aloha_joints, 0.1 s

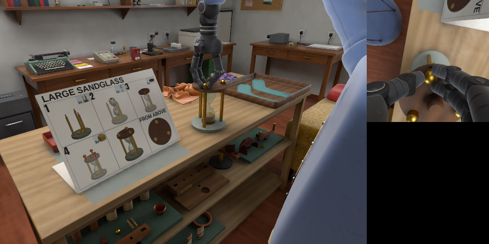R joints 141 33 -116 120 -73 38 165, 608 -135 216, 0 0 -100, 99 14 0, 10, tips 0 -17 176, 15 15 178, -15 16 178. Torso joints 439. Base. Camera 25 578 493, 63 -64 -44, -71 -70 -1
[2.455, 0.582, -2.018, 2.096, -1.278, 0.659, 2.874, 0.07, 0.000, -0.017, 0.176, 0.015, 0.015, 0.178, -0.015, 0.016, 0.178, 0.439, 0.000, 0.000, 0.000]

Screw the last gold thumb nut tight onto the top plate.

[2.455, 0.583, -2.020, 2.096, -1.279, 0.658, 2.867, 0.09, 0.000, -0.019, 0.176, 0.015, 0.018, 0.178, -0.015, 0.018, 0.178, 0.439, 0.000, 0.000, 0.000]
